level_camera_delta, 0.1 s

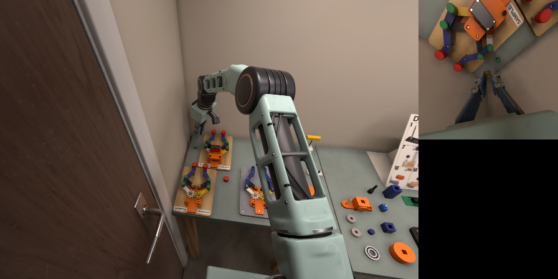R -48 662 672, -16 98 13, -62 0 -79, 12. Base. Camera 1536, 0 73 69, 100 0 0

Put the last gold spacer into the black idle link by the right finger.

R508464494499500500496 B500500500
